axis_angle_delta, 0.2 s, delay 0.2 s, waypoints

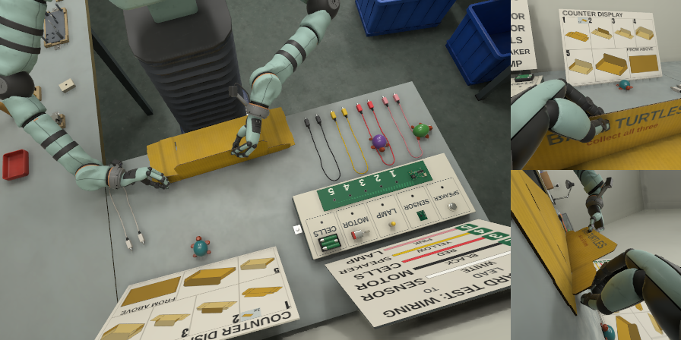R 492 -173 21, 44 56 -70, -1 79 62, 7, tips 13 30 104, 18 49 105, 3 49 105. L 476 61 84, 15 -73 -67, -99 -8 -13, 0, tips 14 -34 103, 18 -41 105, 4 -42 105. Base. Camera 816 71 853, -33 4 -94, 27 96 -6

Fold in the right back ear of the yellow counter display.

right position: -3.9 1.1 0.0; rotation: -0.02 0.80 0.60 5.9; gripper: 0.7; thumb: 0.0 0.0 0.0; index: 0.0 0.0 0.0; middle: 0.0 0.0 0.0
left position: 0.0 -0.2 -1.0; rotation: 0.48 0.87 0.10 1.2; thumb: 0.5 -3.6 -2.4; index: -0.5 2.8 -1.8; middle: 0.0 1.2 -0.8
base: 0.0 0.0 0.0
